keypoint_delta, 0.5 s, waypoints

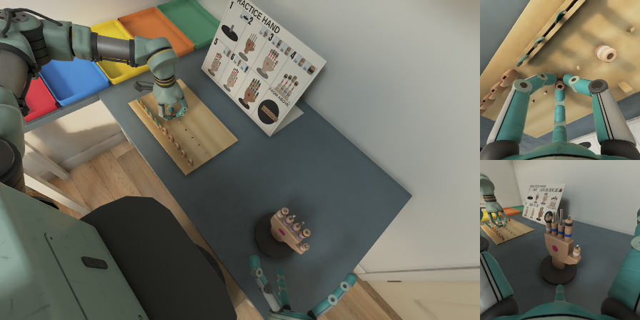R 178 526 34, 16 0 99, 86 50 -14, 142, tips 0 -109 127, 96 55 129, -96 55 129. L -162 667 524, 0 100 0, -48 0 88, 15, tips 0 15 147, 14 -8 147, -14 -8 147. Base. Camera 690, 10 88 46, 99 -11 0

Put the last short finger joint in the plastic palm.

R500500500t500500500i500500500m500500500 L500500500507499488493499513t500491496i489506495m512507494 B500500500
